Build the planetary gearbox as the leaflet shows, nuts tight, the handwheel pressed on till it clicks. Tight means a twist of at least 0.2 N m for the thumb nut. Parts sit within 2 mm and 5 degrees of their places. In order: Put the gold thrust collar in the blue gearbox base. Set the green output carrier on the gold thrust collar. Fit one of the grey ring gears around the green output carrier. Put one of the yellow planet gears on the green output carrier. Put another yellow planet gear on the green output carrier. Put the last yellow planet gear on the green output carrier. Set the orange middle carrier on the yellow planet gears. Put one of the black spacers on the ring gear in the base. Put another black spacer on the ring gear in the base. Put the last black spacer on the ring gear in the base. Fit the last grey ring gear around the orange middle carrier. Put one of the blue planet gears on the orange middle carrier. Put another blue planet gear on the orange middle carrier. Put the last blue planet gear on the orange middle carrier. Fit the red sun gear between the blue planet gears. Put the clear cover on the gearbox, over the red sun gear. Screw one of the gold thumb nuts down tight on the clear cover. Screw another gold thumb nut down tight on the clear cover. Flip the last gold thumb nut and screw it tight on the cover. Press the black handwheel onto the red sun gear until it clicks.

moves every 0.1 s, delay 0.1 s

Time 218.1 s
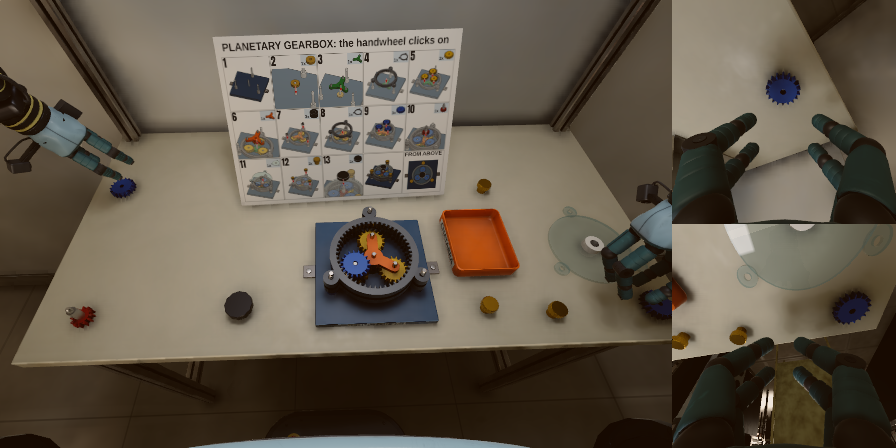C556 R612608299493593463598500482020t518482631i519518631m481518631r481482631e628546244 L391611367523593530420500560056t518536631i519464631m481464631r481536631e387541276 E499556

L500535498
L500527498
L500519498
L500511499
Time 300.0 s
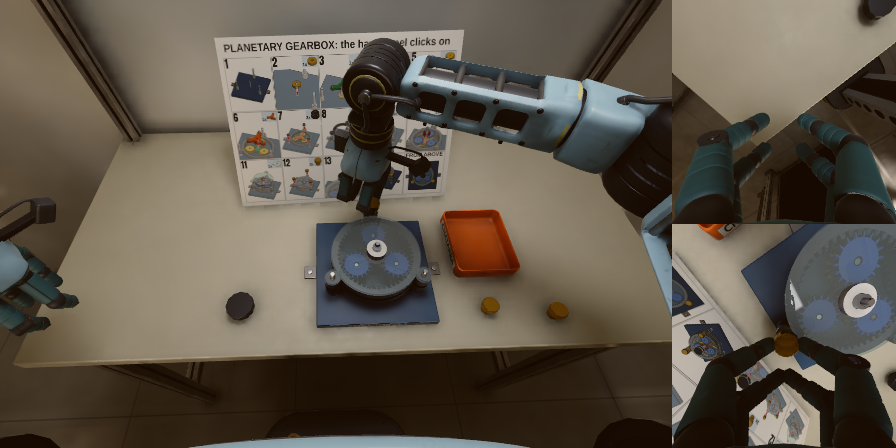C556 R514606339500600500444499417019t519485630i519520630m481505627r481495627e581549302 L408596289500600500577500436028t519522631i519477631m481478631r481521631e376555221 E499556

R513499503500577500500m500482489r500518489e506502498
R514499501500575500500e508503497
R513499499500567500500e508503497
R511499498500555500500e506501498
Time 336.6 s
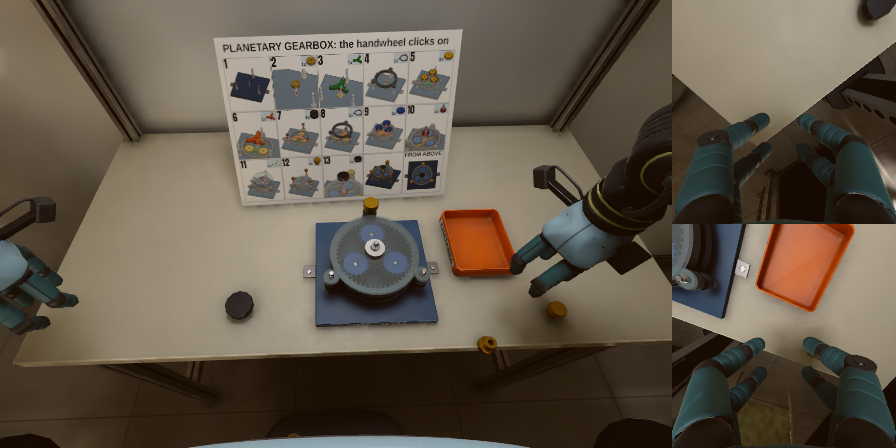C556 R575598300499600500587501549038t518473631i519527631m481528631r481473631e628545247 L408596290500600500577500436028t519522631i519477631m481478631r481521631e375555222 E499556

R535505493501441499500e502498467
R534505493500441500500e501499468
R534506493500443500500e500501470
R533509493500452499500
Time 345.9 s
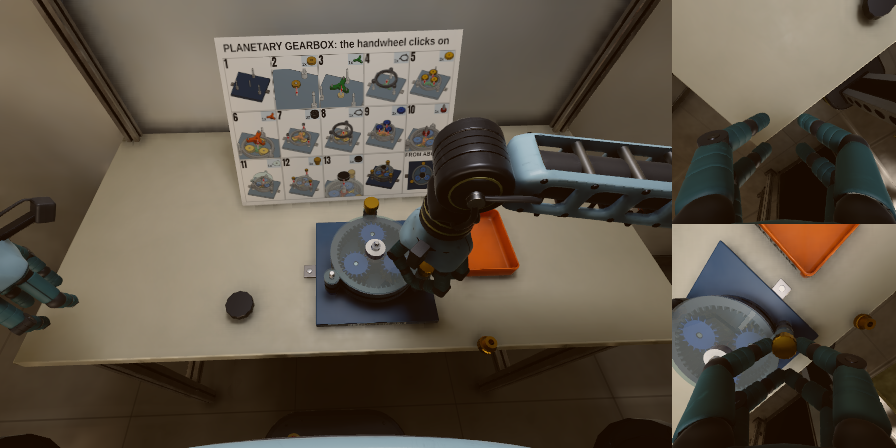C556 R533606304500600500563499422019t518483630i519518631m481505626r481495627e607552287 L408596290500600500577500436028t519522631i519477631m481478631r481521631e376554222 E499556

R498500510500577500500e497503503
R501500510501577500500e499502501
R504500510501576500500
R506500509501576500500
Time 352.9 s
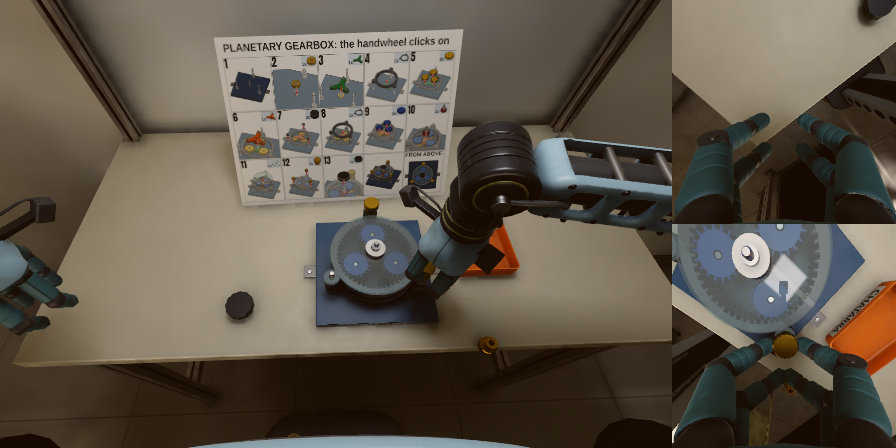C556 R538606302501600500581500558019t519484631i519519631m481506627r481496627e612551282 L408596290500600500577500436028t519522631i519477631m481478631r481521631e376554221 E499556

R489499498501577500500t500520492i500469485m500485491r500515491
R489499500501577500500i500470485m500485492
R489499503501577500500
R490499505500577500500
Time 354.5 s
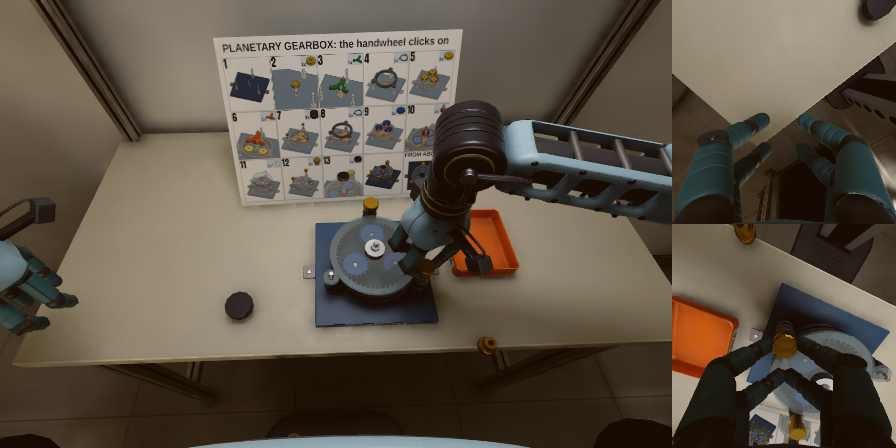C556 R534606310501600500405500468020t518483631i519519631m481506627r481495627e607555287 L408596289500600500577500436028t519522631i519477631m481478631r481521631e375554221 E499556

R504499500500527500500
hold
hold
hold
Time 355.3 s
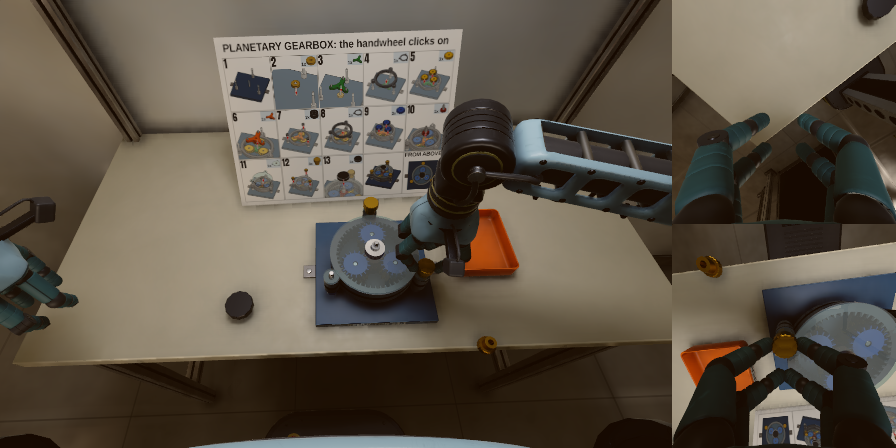C556 R536606311501600500400501508020t518483631i519519631m481506627r481495627e608555286 L408596290500600500577500436028t519522631i519477631m481478631r481521631e375554222 E499556

R497500499500480500500t500497500i500503500m500503500r500497500
R495500499500466500500t500495500i500505500m500505500r500495500
R492500497500452501500t500494499i500506499m500511502r500488502
R491499495500438501500t500496500i500504500m500512503r500487503
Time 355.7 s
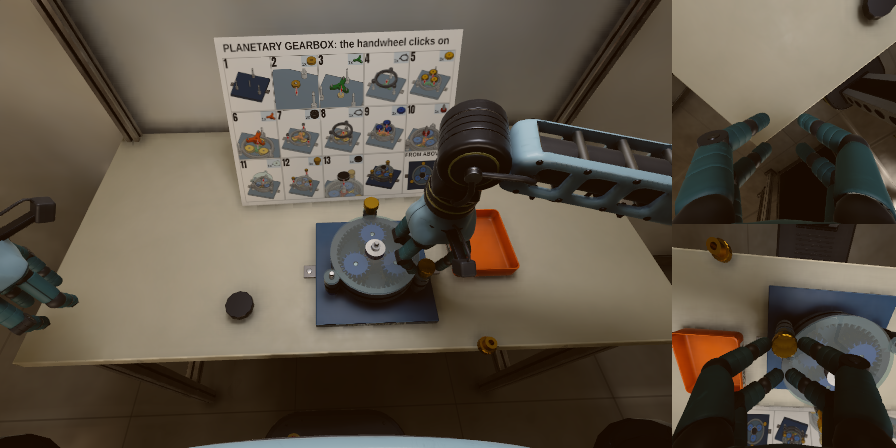C556 R535606311501600500402501482028t518479631i519523631m481510627r481491627e608555286 L408596290500600500577500436028t519522631i519477631m481478631r481521631e375554221 E499556

R491499493500430500500t500499500i500500499m500511503r500488503
R492500491500426500500i500498500m500507502r500492502
R493500489500424500500m500504501e497496504
R495500488500423500500m500503501e497495503
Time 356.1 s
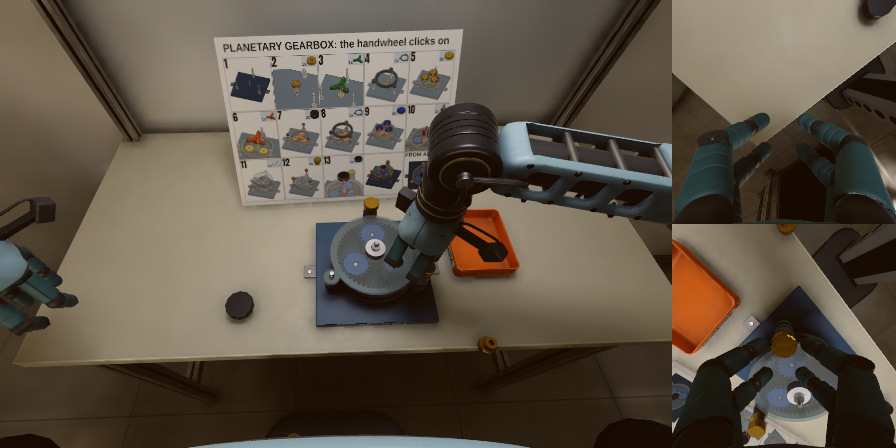C556 R532606309500600500442500419032t518476631i519525631m481521630r481479630e606555288 L408596290500600500577500436028t519522631i519477631m481478631r481521631e375554221 E499556

R498499487500423500500e500494501
R501499487500423500500
R504500487500423500500r500499500
R506500488500423500500
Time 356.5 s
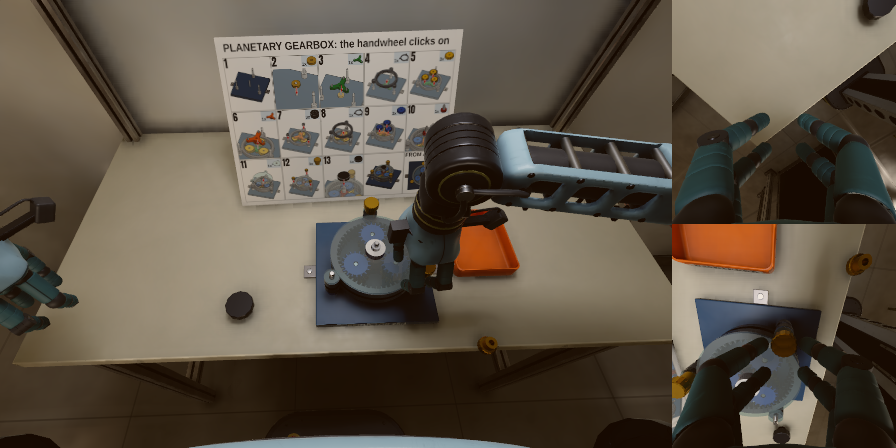C556 R531606305501600500524500403031t518477631i519524631m481523631r481477631e606553289 L408596290500600500577500436028t519522631i519477631m481478631r481521631e376554221 E499556

R508500489500423500500
R510499491500423500500
R511499493500423500500
R512500496500423500500e509494491
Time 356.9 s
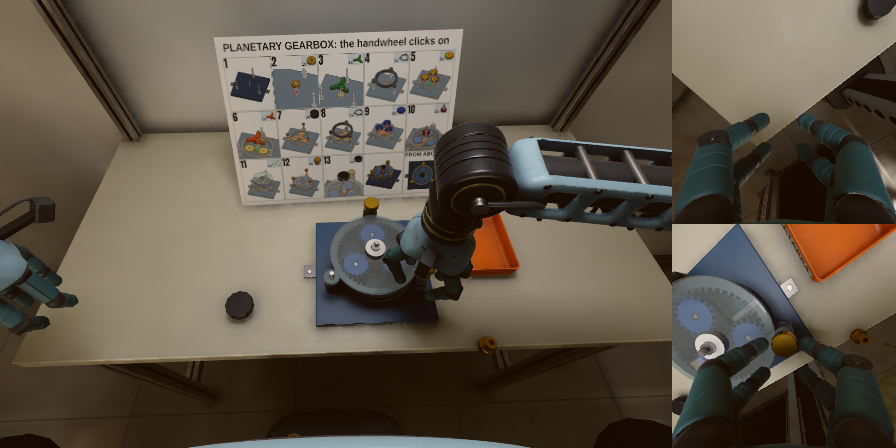C556 R534606302501600500589499455031t518477631i519524631m481523631r481477631e608553287 L408596290500600500577500436028t519522631i519477631m481478631r481521631e375554221 E499556

R513500498500423500500e510493490
R513500501500423500500
R513499503499423500500
R511499506500423500500
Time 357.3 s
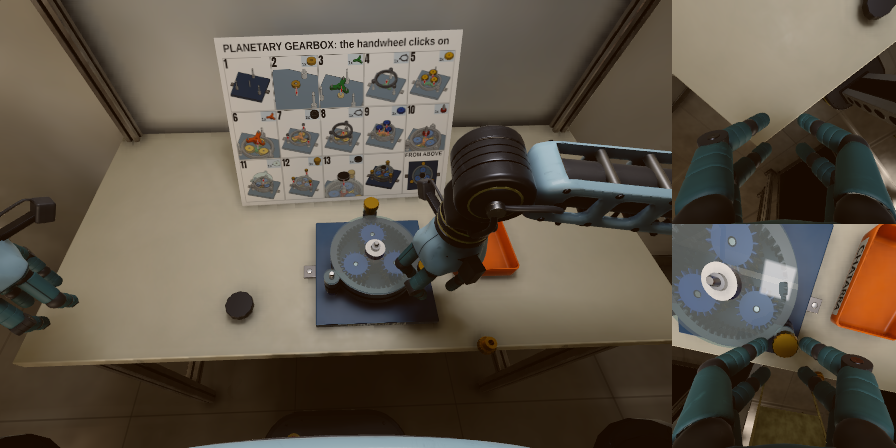C556 R537606302500600500592500539031t518477631i519524631m481523631r481477631e611551283 L408596290500600500577500436028t519522631i519477631m481478631r481521631e375554221 E499556

R509500508500423500500
R507500510500423500500
R505500511500423500500
R502499511500423500500e497497503
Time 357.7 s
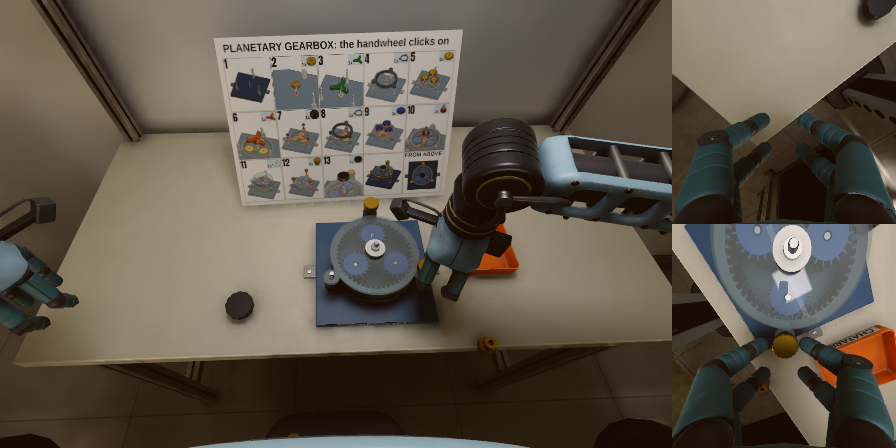C556 R540606304500600500531500595031t518477631i519524631m481523631r481477631e613551281 L408596290500600500577500436028t519522631i519477631m481478631r481521631e375554221 E499556

R500500511500423500500e496494505
R497500511500423500500
R495500510500425500500
R494499508500433500500
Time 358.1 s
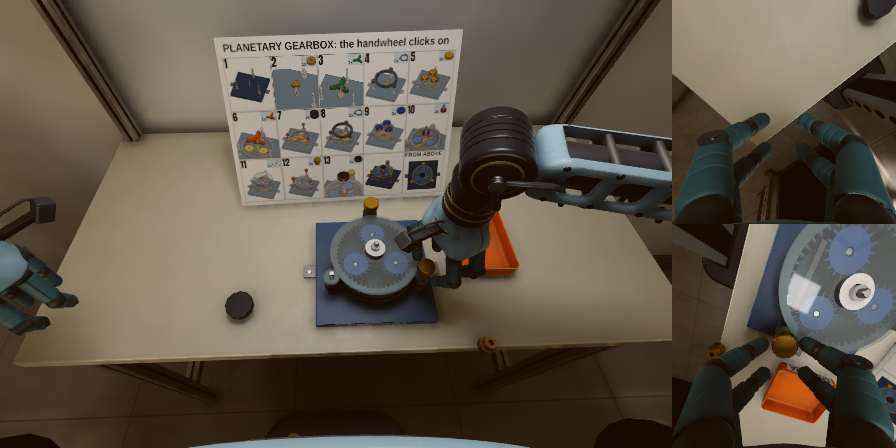C556 R540606309500600499439501579031t518477631i519524631m481523631r481477631e611549283 L408596290500600500577500436028t519522631i519477631m481478631r481521631e375554221 E499556

R494499505500445500500
R496499502501464500500
hold
hold
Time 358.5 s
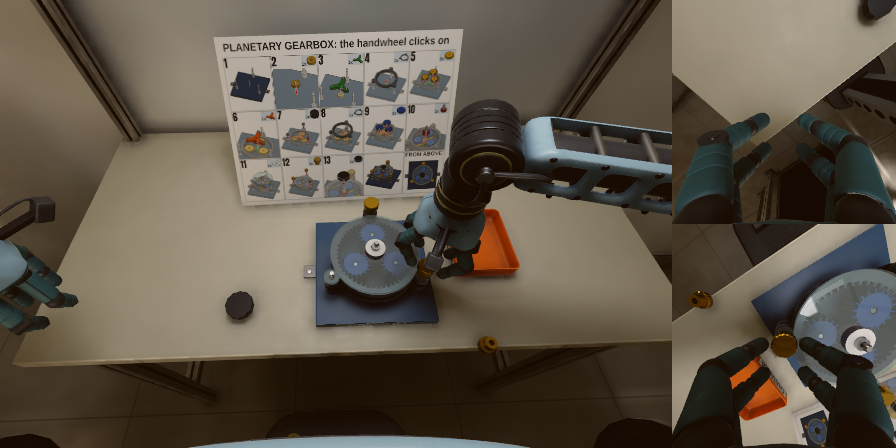C556 R538606310501600500409501542031t518477631i519524631m481523631r481477631e610549285 L408596290500600500577500436028t519522631i519477631m481478631r481521631e375554221 E499556

hold
hold
hold
R501500499500503500500t500505500i500495500m500495500r500509500
R502500499500507500500
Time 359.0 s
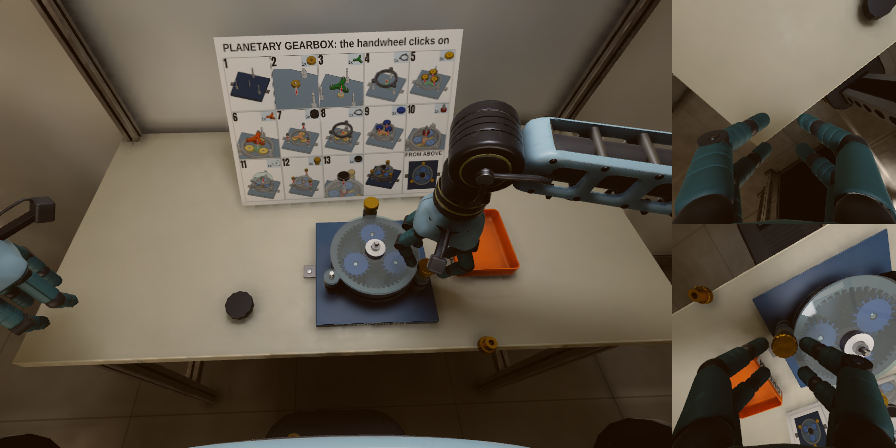C556 R538606310501600500408500540031t518477631i519524631m481523631r481477631e610549285 L408596290500600500577500436028t519522631i519477631m481478631r481521631e375554221 E499556

R503500499500513500500t500505500i500495500m500495500r500504500
R504500498500521500500t500505500i500499500m500495500r500504500
R505500495500535500500t500501500i500501500m500495500
R506500493500549500500t500507498i500490497m500491497r500509497
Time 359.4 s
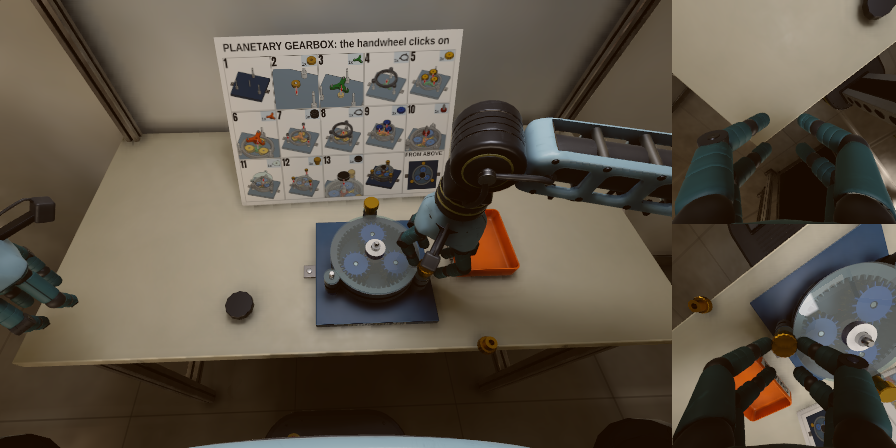C556 R539606310501600500416501554023t518481632i519521631m481518631r481484631e610549284 L408596290500600500577500436028t519522631i519477631m481478631r481521631e375554221 E499556

R506500491500562500500t500517492i500472488m500476488r500524488
R505499489500569500500t500527486i500460477m500466478r500535477e507500493
R503499487500574500500t500525487i500462478m500473482r500528481e506499494
R501499487500576500500t500524488i500463479m500478486r500523486e504499496
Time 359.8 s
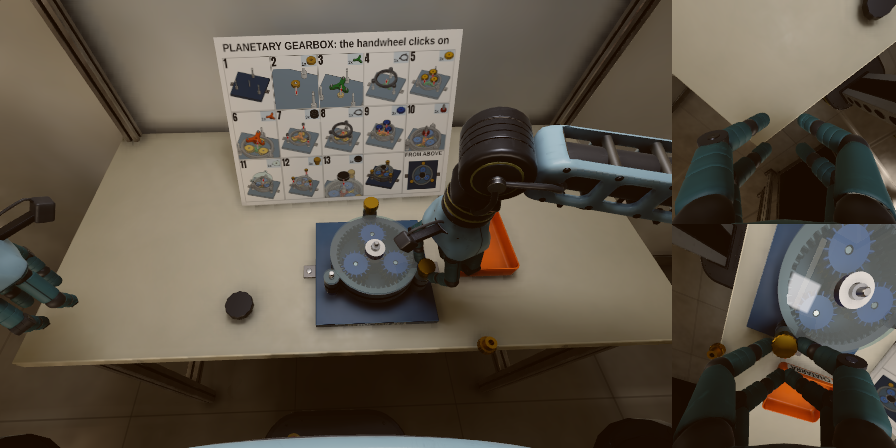C556 R540606307501600500468500595019t518483631i519519631m481506627r481496626e612550282 L408596290500600500577500436028t519522631i519477631m481478631r481521631e375554221 E499556

R499499487500577500500t501523489i500465481m500479487r500521487e502500498
R496499487500577500500t501522490m500480488r500520488e501502500
R494499489500577500500i500466482e497503503
R492499490500577500500t500521491i500467483m500481489r500519489e496502505
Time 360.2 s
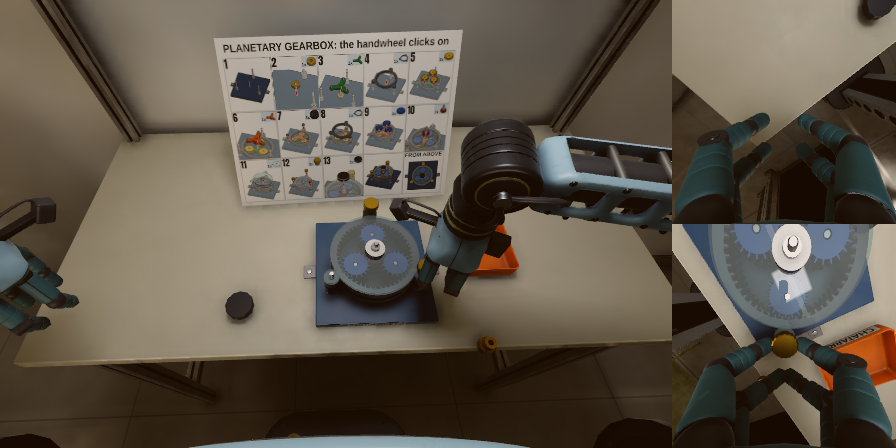C556 R540606303501600500559500580019t519483630i519519631m481506627r481496627e612550282 L408596290500600500577500436028t519522631i519477631m481478631r481521631e375554221 E499556

R490499492500577501500r500518489
R489499495501577501500i500468484m500482490
R488499497501576500500t500520491i500469484
R488499500500577500500m500483490r500517490
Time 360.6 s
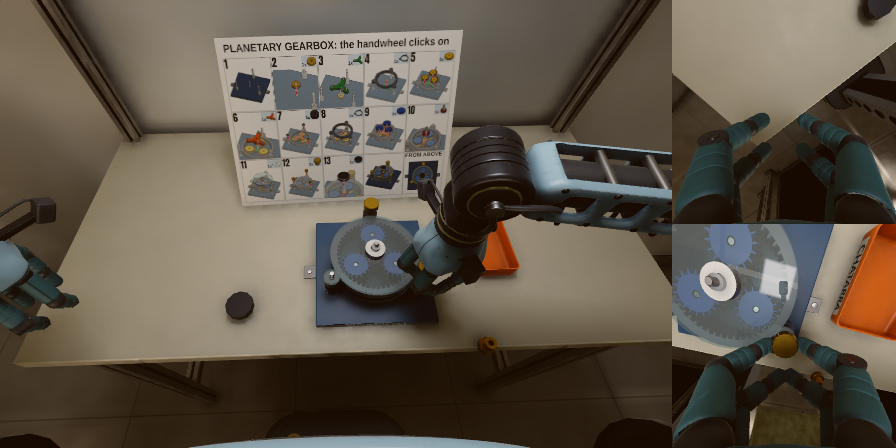C556 R537607301501600500598500518020t518483631i519519631m481506627r481496627e611551283 L408596290500600500577500436028t519522631i519477631m481478631r481521631e375554221 E499556

R489499502500577500500i500470485
R490499505500577500500r500516490e491503509
R491499507501577500500t500519492m500484491e490501509
R493499508501576500500r500516491e493501507
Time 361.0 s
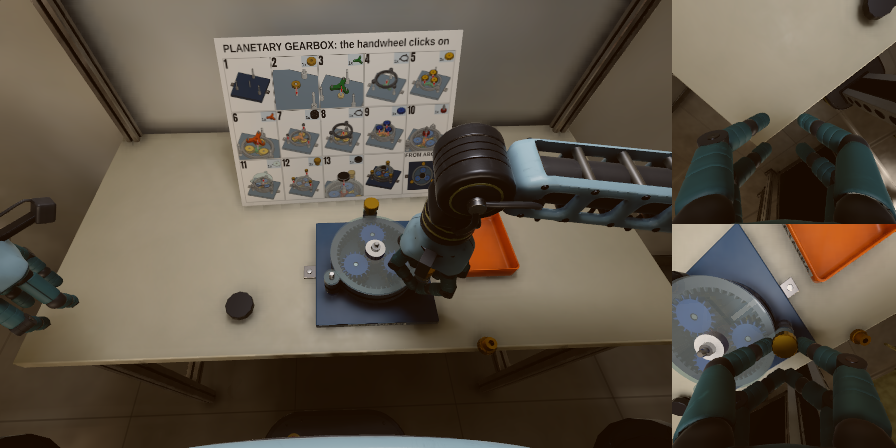C556 R533607302501600499578499437020t518483631i519519631m481506627r481496627e608553286 L408596289500600500577500436028t519522631i519477631m481478631r481521631e376554221 E499556

R495499510501577500500e493501506
R498499511501577500500
R500499511501577500500
R503499511501576500500
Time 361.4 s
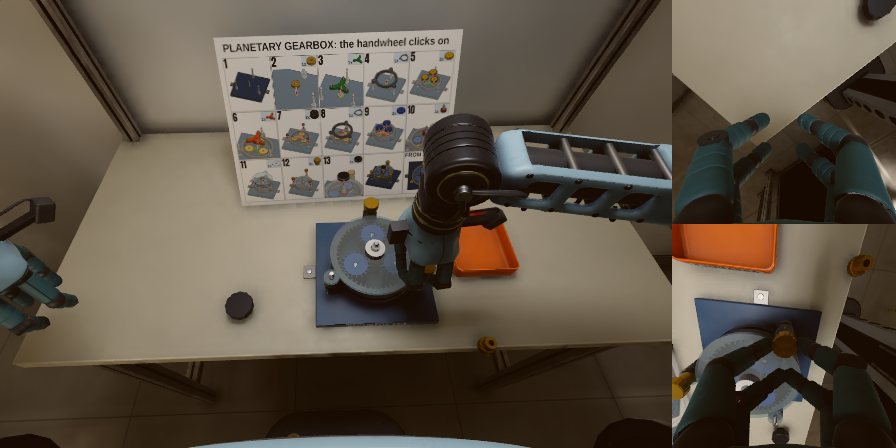C556 R531607306501600499503499400020t518483631i519519631m481506627r481496627e605553288 L408596289500600500577500436028t519522631i519477631m481478631r481521631e375554221 E499556

R505499510500576500500
R508499509500577500500
R510499507500577500500
R511499505501575500500e506500494
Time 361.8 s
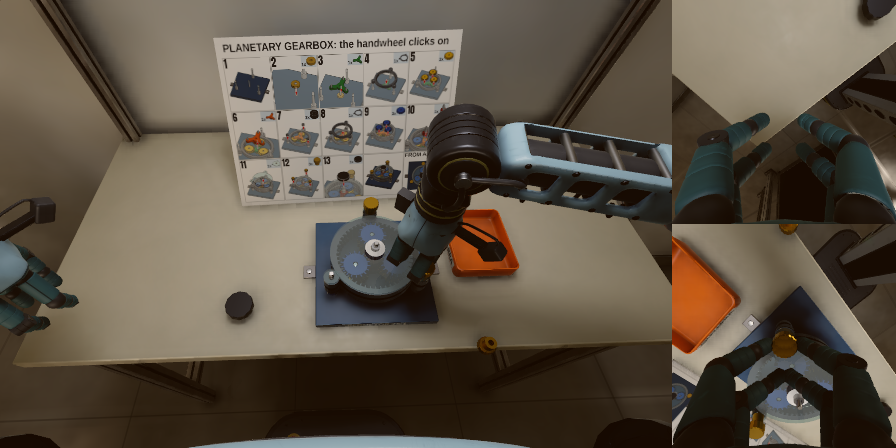C556 R533607310500600499427500432020t518483631i519519631m481506627r481496627e605555288 L408596289500600500577500436028t519522631i519477631m481478631r481521631e375554221 E499556

R510499502501567500500e507498494
R509499500500555500500
R506499499500536500500
R503499499
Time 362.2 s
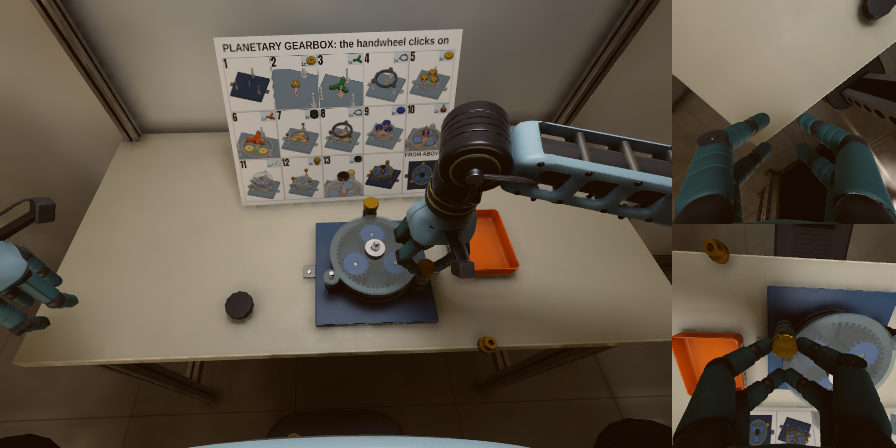C556 R536607311500600500400500498020t518483631i519519631m481506627r481496627e608555286 L408596289500600500577500436028t519522631i519477631m481478631r481521631e375554221 E499556

hold
hold
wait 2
R500499499500498500500t500510497i500484494m500492496r500508496
R499499499500495500500t500501500i500501500m500499500r500499500
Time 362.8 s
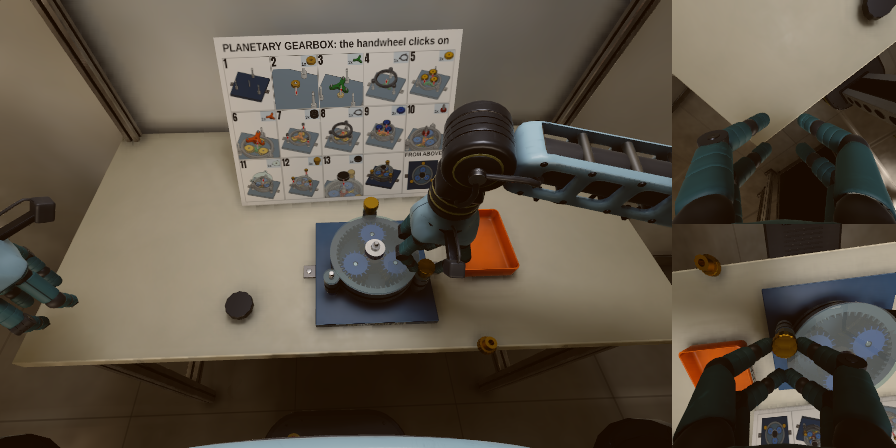C556 R536607311500600500400500508020t518483631i519519631m481506627r481496627e608555285 L408596290500600500577500436028t519522631i519477631m481478631r481521631e375554221 E499556

R498499499500488500500t500498500i500502500m500502500r500498500
R497499499500480500500t500496500i500504500m500504500r500496500
R495500499500466500500t500494499i500506499m500510501r500489501
R493500498500452500500t500494500i500505500m500512503r500487503
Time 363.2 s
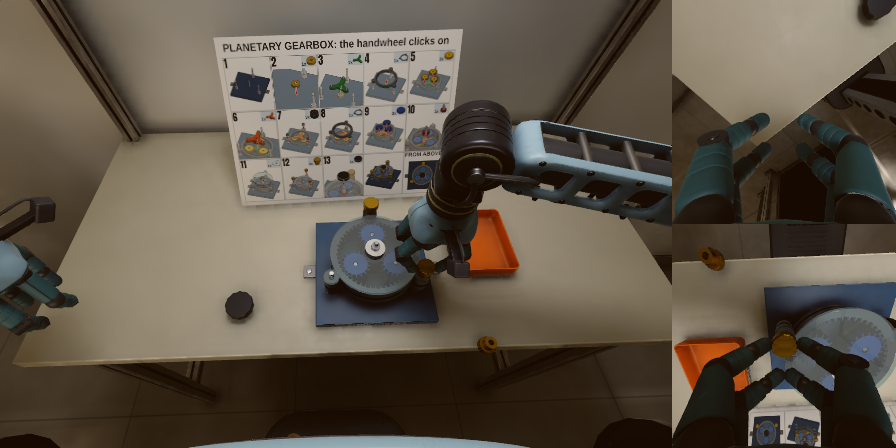C556 R536606311500600500400500497025t518480631i519521631m481508628r481493627e608555286 L408596290500600500577500436028t519522631i519477631m481478631r481521631e375554221 E499556

R491500495500439500500t500498500i500501500m500511503r500487503
R491499493500431500500m500508502r500491502
R492499491500427500500m500505501e493496506
R493499489500425500500r500497501e495494505
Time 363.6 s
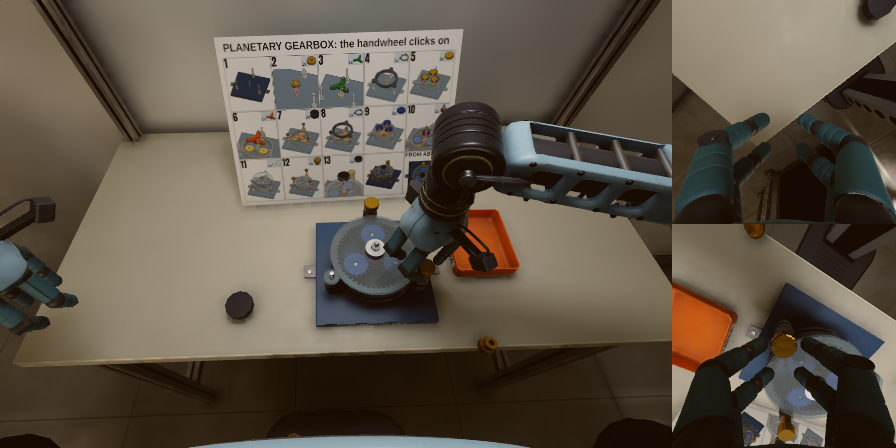C556 R533606310500600500420500441033t518476631i519525631m481520630r481480630e606555288 L408596290500600500577500436028t519522631i519477631m481478631r481521631e375554221 E499556

R495500488500425500500m500502501
R498500487500424500500
R501500487500424500500r500499500
R503500487500424500500
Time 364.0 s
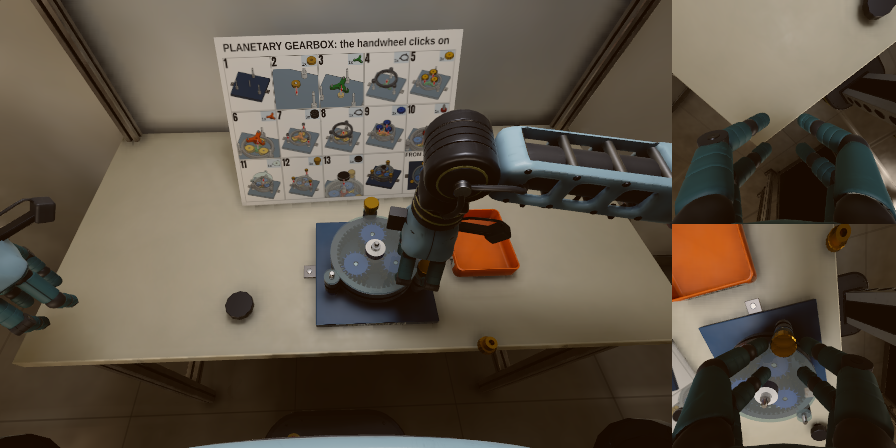C556 R531606306501600500491500400031t518476631i519524631m481523631r481477631e605553289 L408596290500600500577500436028t519522631i519477631m481478631r481521631e376554221 E499556

R505500488500424500500
R507499489500424500500
R510499491500424500500
R512499493500425500500e512493490
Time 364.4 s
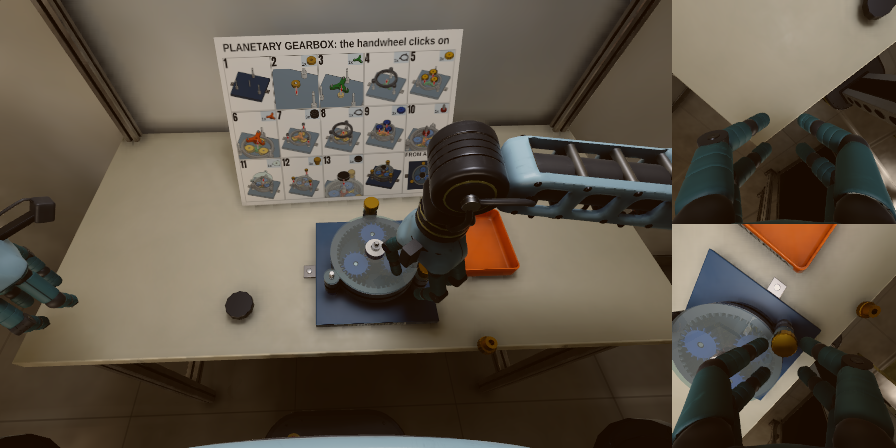C556 R532606303501600500569499428031t518476631i519524631m481523631r481476631e607553287 L408596290500600500577500436028t519522631i519477631m481478631r481521631e375554221 E499556

R513500496500425500500
R513500498500425500500
R513500500499424500500
R512499503499424500500
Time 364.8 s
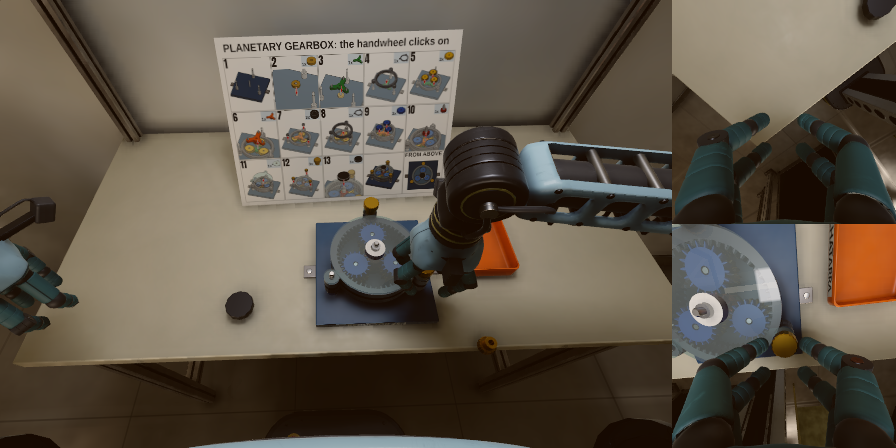C556 R536607301501600500600499503031t518476631i519524631m481523631r481476631e610551284 L408596290500600500577500436028t519522631i519477631m481478631r481521631e375554221 E499556

R511499506500424500500
R509499508500424500500
R507500509500424500500e504495497
R505500510500424500500
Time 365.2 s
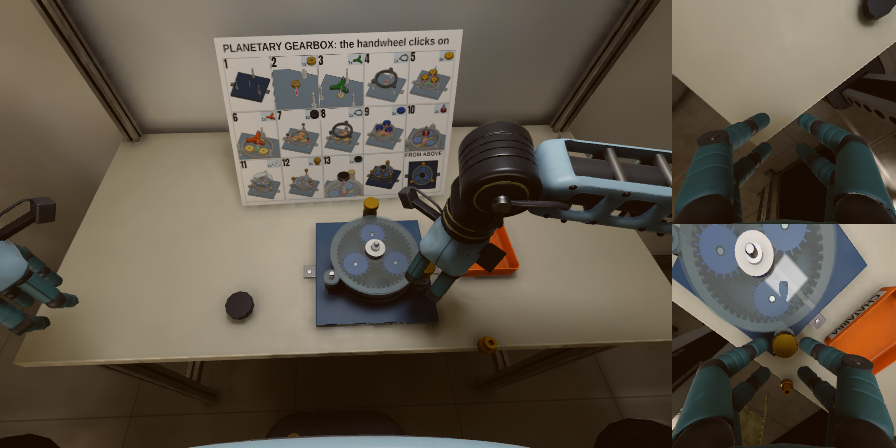C556 R539606303500600500563500577031t518476631i519524631m481523631r481476631e613551282 L408596290500600500577500436028t519522631i519477631m481478631r481521631e375554221 E499556

R503500511500424500500
R501500511500424500500
R498500511500424500500
R496499510500426500500
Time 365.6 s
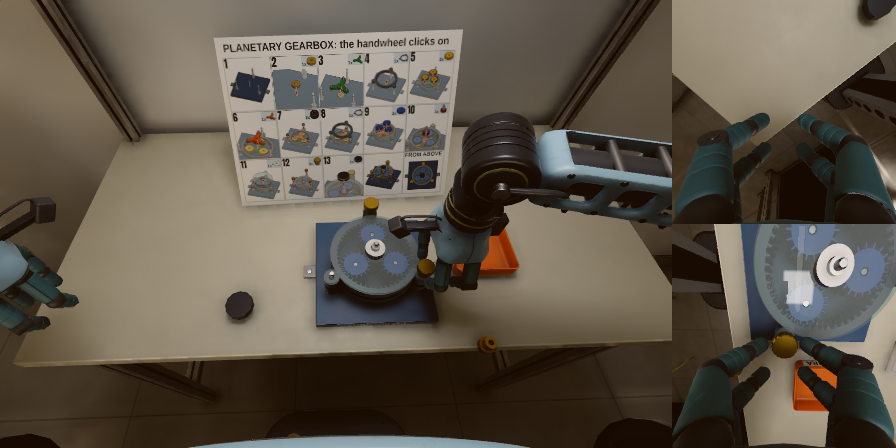C556 R540607307500600500484500599031t518476631i519524631m481523631r481476631e613550282 L408596290500600500577500436028t519522631i519477631m481478631r481521631e375554221 E499556

R494499508500434500500
R494499505500445500500e494498507
R496500503500464500500e496497505
hold
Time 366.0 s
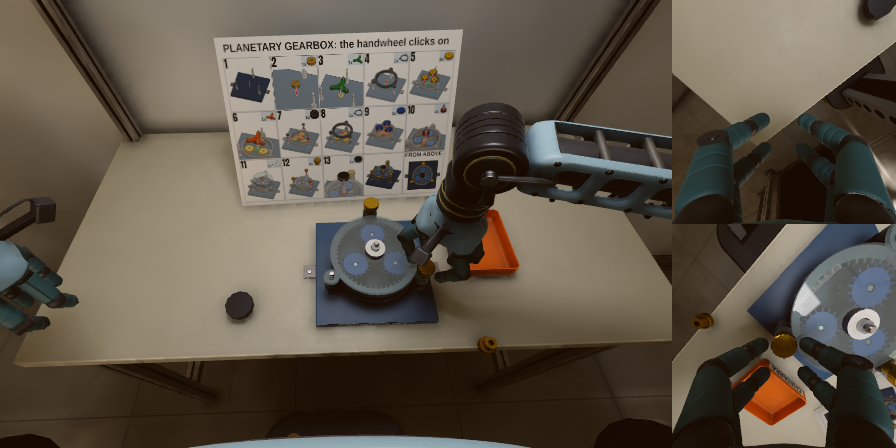C556 R539606310500600499420501560031t518476631i519524631m481523631r481476631e611550284 L408596290500600500577500436028t519522631i519477631m481478631r481521631e375554221 E499556

hold
hold
hold
hold
R501499499501503500500t500505500i500495500m500494500r500505500
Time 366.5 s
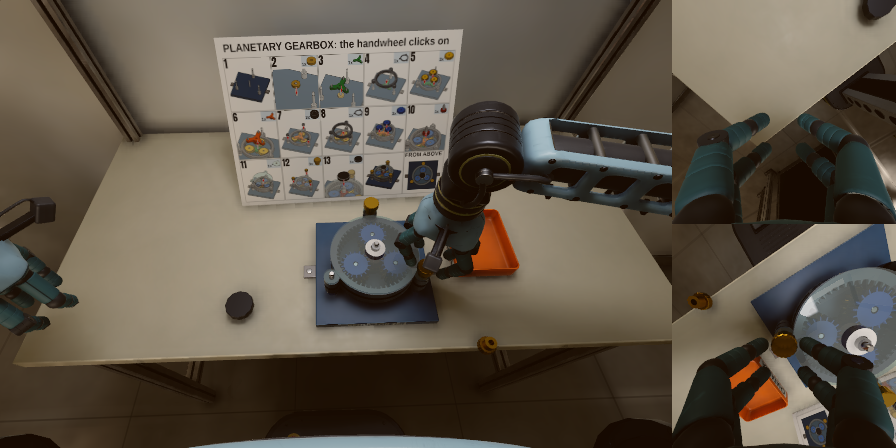C556 R538607310501600499411501546031t518476631i519524631m481523631r481476631e610549285 L408596290500600500577500436028t519522631i519477631m481478631r481521631e375554221 E499556

R502499499501506500500
R503499498500513500500t500505500m500494500
R504500497500521500500t500505500i500495500m500494500r500505500
R505500495500535500500t501500500i500500499m500494500r500504500
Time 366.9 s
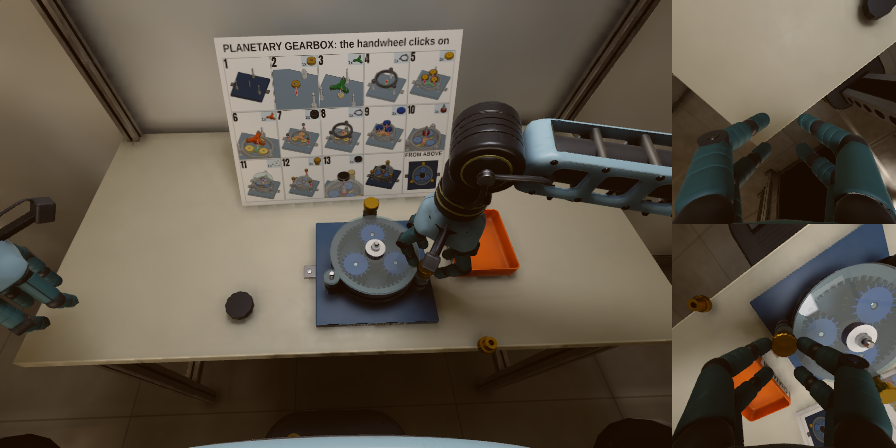C556 R539606310501600500414501551024t518480631i519521631m481518631r481480631e610549284 L408596290500600500577500436028t519522631i519477631m481478631r481521631e375554221 E499556

R506500493500549500500t500499500i500500499m500494500r500504500
R506500490500561500500m500494500r500505501
R505500488500569500500r500504500
R503500487500573500500i500501500r500505500e504500495
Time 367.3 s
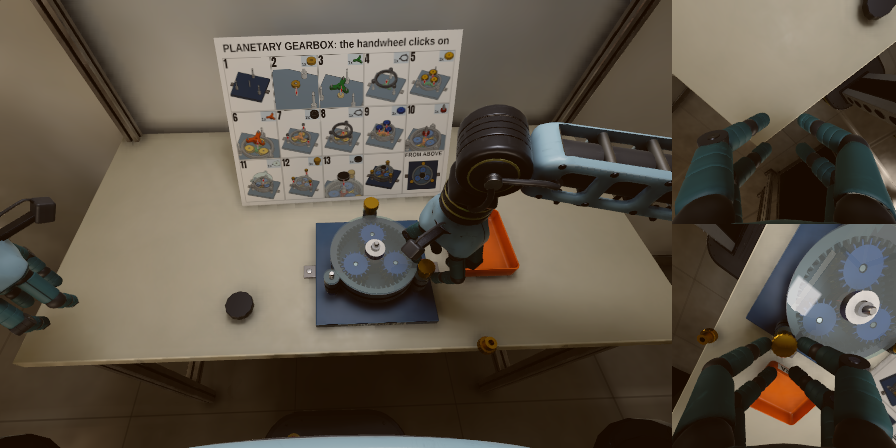C556 R540606308501600500447501585025t518480631i519521631m481512631r481485631e612550283 L408596290500600500577500436028t519522631i519477631m481478631r481521631e375554221 E499556

R501500487500575500500t500507498i500492498m500491496r500508497e502500497
R498500487500576500500t500518493i500474490m500476486r500524487e501500499
R496500488500576500500t500528485i500460477m500464472r500535474e499502501
R493500489500576500500t500529484i500458473m500465471r500535472e496503504
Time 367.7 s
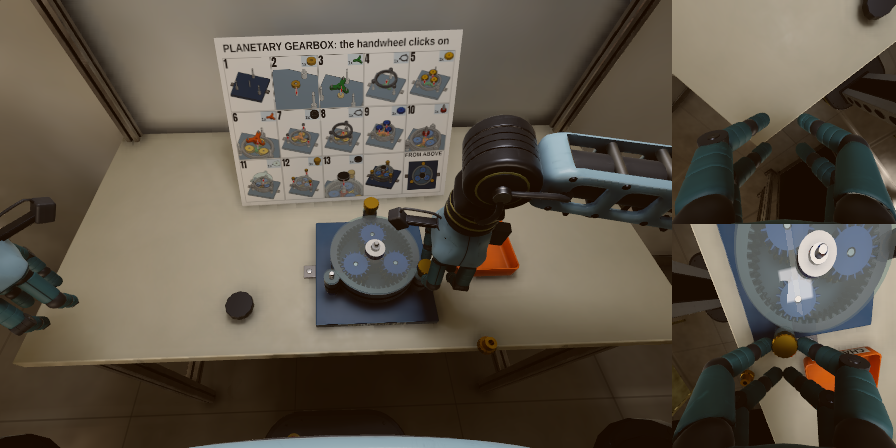C556 R540607305501600500526500596021t518482631i519520630m481504629r481492629e613550281 L408596290500600500577500436028t519522631i519477631m481478631r481521631e375554221 E499556

R492499491500576500500e496502505
R490499493500576500500e492502508
R489499495500576500500
R489499498501576500500
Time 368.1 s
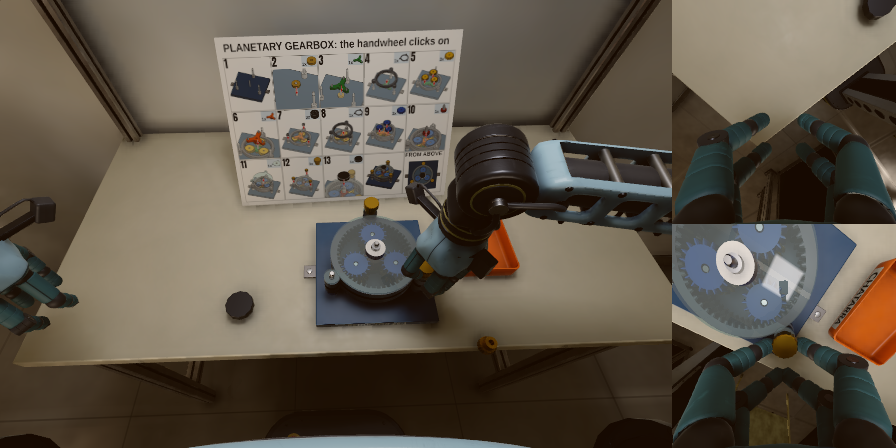C556 R538607302501600499590500544019t518484630i519519630m481503628r481494628e612551283 L408596290500600500577500436028t519522631i519477631m481478631r481521631e376554221 E499556

R489499500501576500500
R489499503501576500500
R490499505501574500500
R492499506500566501500e492501507
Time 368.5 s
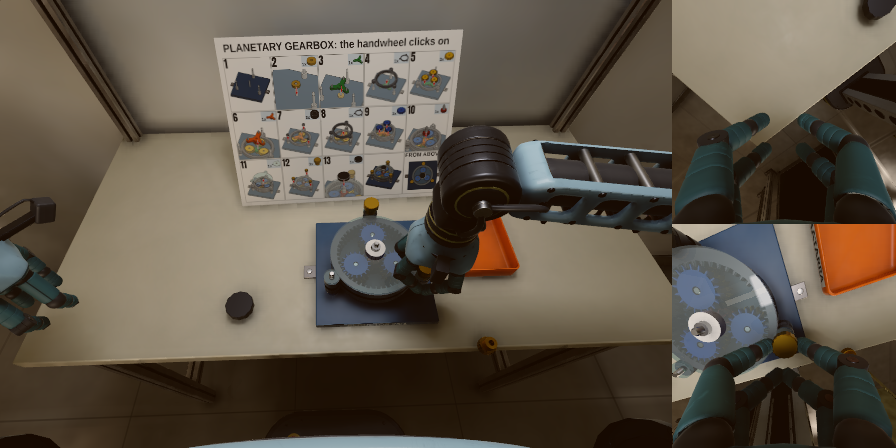C556 R534607302501600500592499462019t518484630i519519630m481503628r481494628e608553286 L408596289500600500577500436028t519522631i519477631m481478631r481521631e376554221 E499556

R494499505501555501500
R497499503501536501500
hold
R500499499500507500500
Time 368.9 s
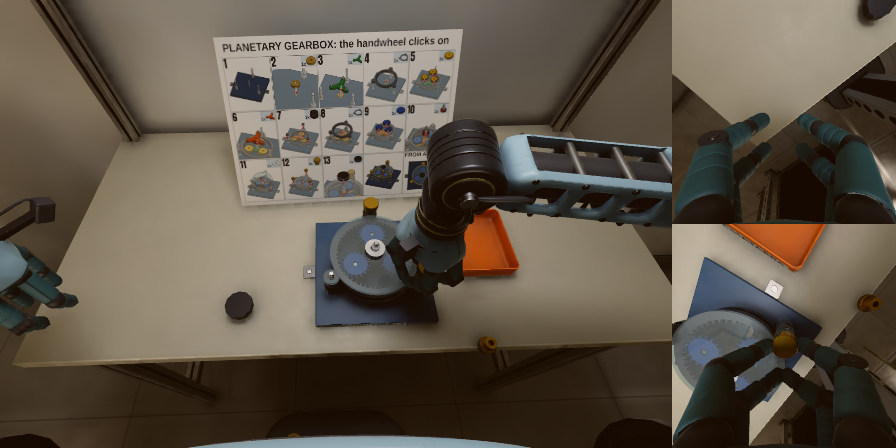C556 R532607304500600500550500413019t518484630i519519630m481503628r481494628e606553288 L408596289500600500577500436028t519522631i519477631m481478631r481521631e375554221 E499556

Rt501528485i500458472
hold
hold
R500499499500505500500
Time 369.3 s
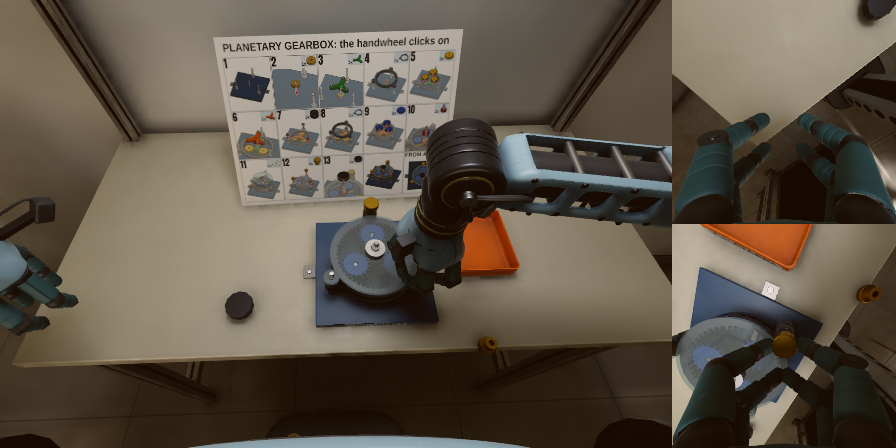C556 R532607304500600499545499410019t518484630i519519630m481503628r481494628e606553288 L408596289500600500577500436028t519522631i519477631m481478631r481521631e375554221 E499556

R499499500500512500500
R499499502501520500500
R499499503501526500500
R499499503501529500500
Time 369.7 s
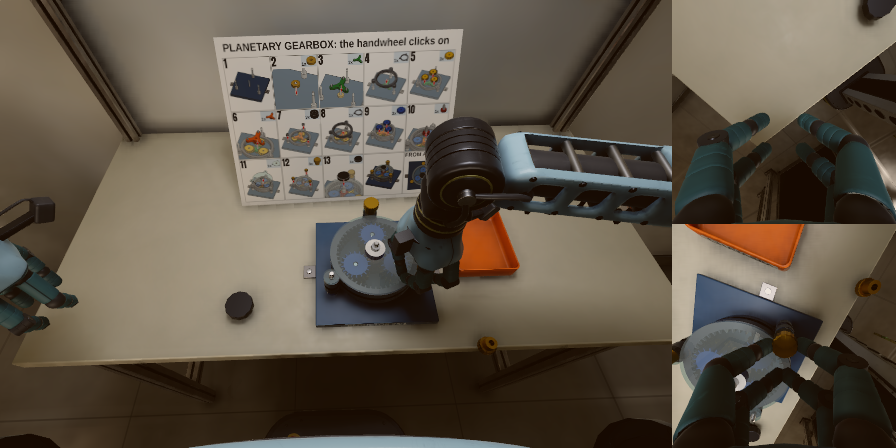C556 R531607304500600499535499406019t518484630i519519630m481503628r481494628e606553288 L408596289500600500577500436028t519522631i519477631m481478631r481521631e375554221 E499556

R499499504500530500500
R500499504500531500500
R500499504500530500500
R500499503500526500500
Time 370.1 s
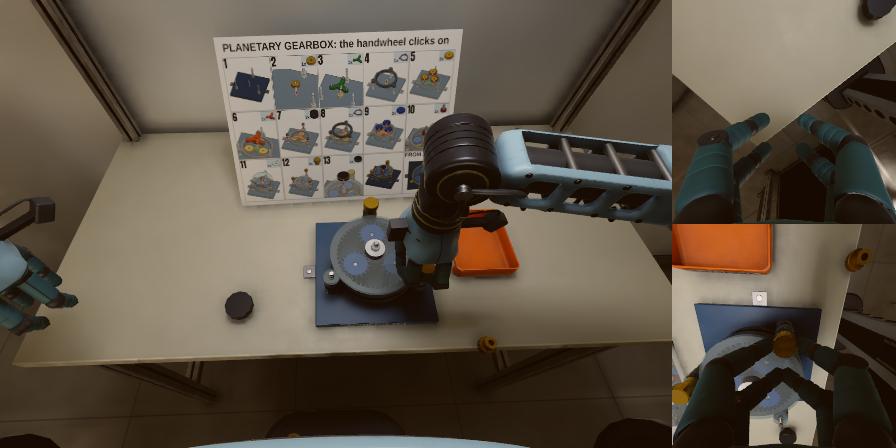C556 R531607306500600499504499400019t518484630i519519630m481503628r481494628e605554289 L408596289500600500577500436028t519522631i519477631m481478631r481521631e375554221 E499556

R500499502500521500500
R500499501501513500500
hold
hold
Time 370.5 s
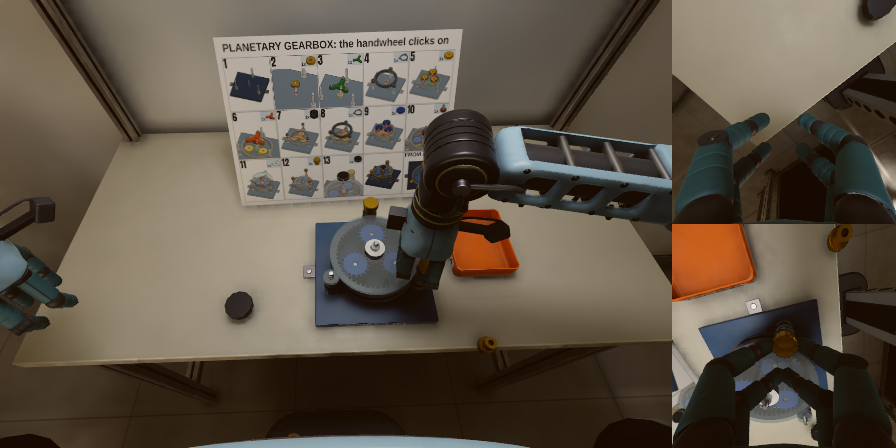C556 R531607307500600499479499402019t518484630i519519630m481503628r481494628e605554289 L408596289500600500577500436028t519522631i519477631m481478631r481521631e375554221 E499556

hold
R500499499500501500500
hold
R500499499500504500500
R500499500500509500500
R500499501500511500500
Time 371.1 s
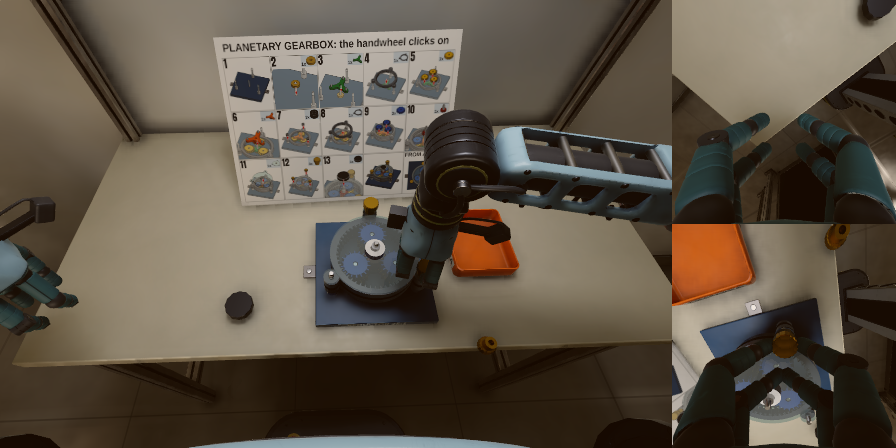C556 R531607307500600500476500403019t518484630i519519630m481503628r481494628e605554289 L408596289500600500577500436028t519522631i519477631m481478631r481521631e375554221 E499556

R500499500500510500500
R500499500500509500500
R500499500500510500500
R500499500500510500500
